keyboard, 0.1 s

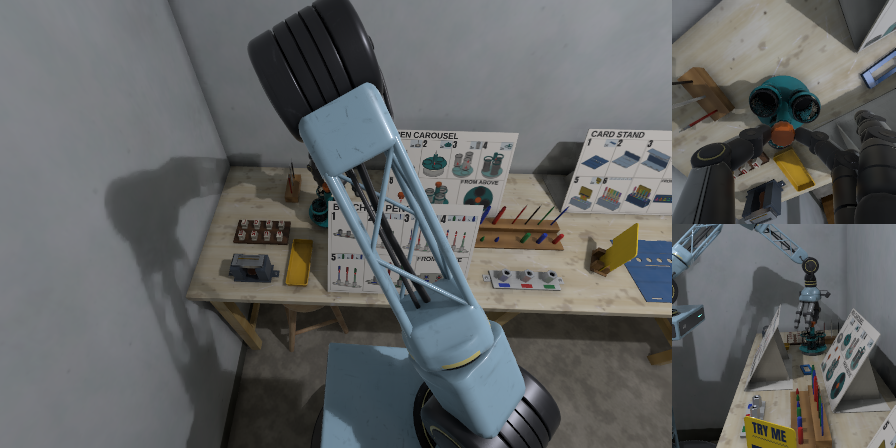R -27 729 694, 0 100 0, 81 0 -59, 28, tips 0 -28 176, 30 100 175, 0 23 177, -30 100 175. Camera 896, 0 81 59, 100 0 0

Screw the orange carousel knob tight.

> f1 w1 x1 thumb 0 -2 -1 middle 0 2 0
